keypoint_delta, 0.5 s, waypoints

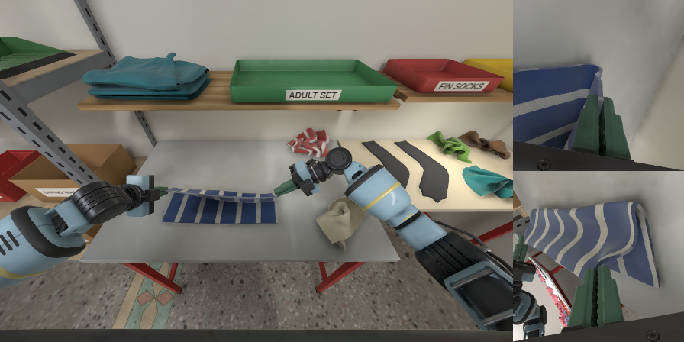R 75 462 353, -81 57 -10, 58 80 -13, 2. L -314 459 354, 11 71 70, 0 -70 71, 3. Base. Head 0 46. Camera 1305, 0 72 70, 100 0 0

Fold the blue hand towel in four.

R492525460513519511510511515 L502537466493497503493491511 B500500500 E500500
